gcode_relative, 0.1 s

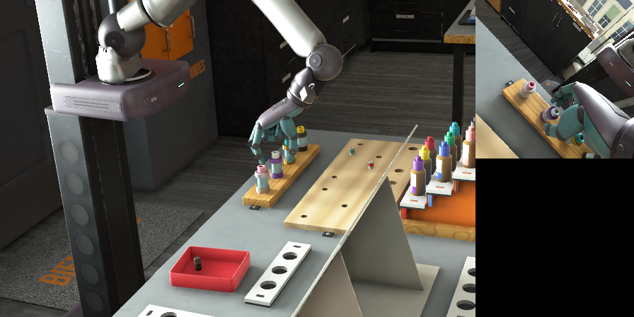R 507 -81 65, 1 -1 -100, -94 -34 0, 44, tips 15 17 124, 23 76 125, 6 76 125, -10 40 66, -22 39 59. Base. Camera 1266 -1505 733, -48 79 -38, 87 49 -8

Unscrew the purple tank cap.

G91 G1 X-0.5 Y0.3 Z0.4 A0.0 B0.0 C0.8 S20.8
M100 (thumb) 0.0 2.0 0.0
M100 (index) 0.0 -2.7 0.1
M100 (middle) 0.0 -2.6 -0.2
